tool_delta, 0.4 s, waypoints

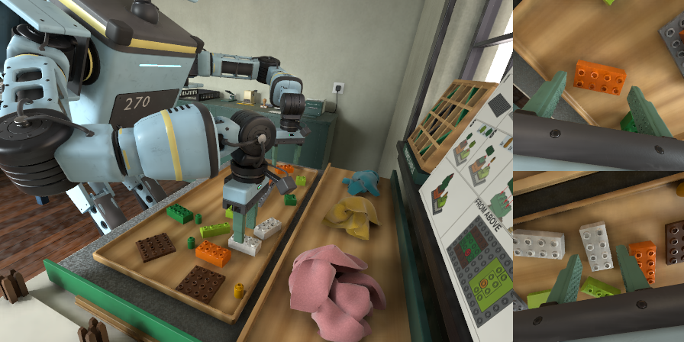R -1 319 439, 0 100 0, -41 0 -91, 44. L 129 324 876, 0 100 0, -95 0 -32, 77. Base. Camera 373, 3 39 92, 100 -7 0

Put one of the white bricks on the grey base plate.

R500499528499500501500 L500500500
